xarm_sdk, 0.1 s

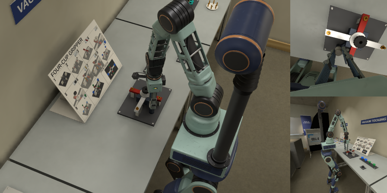R 284 -121 84, -2 -1 -100, 50 -87 0, 26. Base. Camera -70 937 1424, 23 -61 -76, -92 -39 4
arm.set_servo_cartesian([283.8, -121.0, 83.7, -179.9, 1.0, 29.8])
arm.set_gripper_position(163)
base.move(0.0, 0.0, 0.0)

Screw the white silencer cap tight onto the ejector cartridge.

arm.set_servo_cartesian([284.1, -120.7, 84.7, -180.7, 0.6, 3.8])
arm.set_gripper_position(0)
